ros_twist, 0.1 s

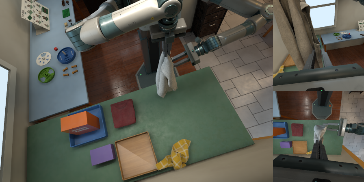R 503 -60 650, 0 0 -100, 8 100 0, 3. L 434 -15 423, 0 -94 -34, -100 0 0, 27. Base. Camera 906 -202 1244, -40 -6 -91, 23 96 -16

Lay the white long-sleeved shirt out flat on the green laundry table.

right_twist: {linear: {x: 0.000, y: 0.000, z: 0.000}, angular: {x: 0.00, y: 0.00, z: 0.00}}
right_gripper: {position: 0.000}
left_twist: {linear: {x: 0.001, y: -0.004, z: -0.050}, angular: {x: 0.00, y: 0.00, z: 0.00}}
left_gripper: {position: 0.027}
cmd_vel: {linear: {x: 0.000, y: 0.000}, angular: {z: 0.00}}
